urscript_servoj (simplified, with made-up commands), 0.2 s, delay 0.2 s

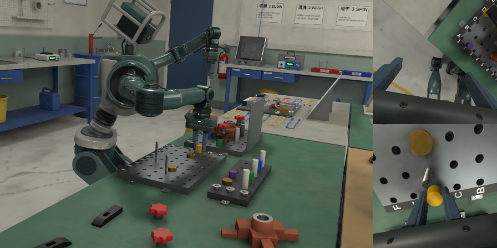R joints 86 79 -88 131 -91 89 -9, 328 -301 41, 0 1 -100, -88 48 0, 25. L joints 110 47 -77 98 -71 115 -123, 425 226 263, 0 0 -100, 0 -100 0, 110. Torso joints 283. Base. Camera 139 -1678 467, 9 97 -24, 99 -8 7
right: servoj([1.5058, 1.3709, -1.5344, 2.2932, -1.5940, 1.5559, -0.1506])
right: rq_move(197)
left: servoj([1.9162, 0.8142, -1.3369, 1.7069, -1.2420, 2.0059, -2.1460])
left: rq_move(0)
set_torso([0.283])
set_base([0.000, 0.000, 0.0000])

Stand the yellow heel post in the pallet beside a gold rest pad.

right: servoj([1.5139, 1.3696, -1.5269, 2.2947, -1.5847, 1.5679, -0.1484])
right: rq_move(255)
set_base([0.000, 0.000, -0.0007])
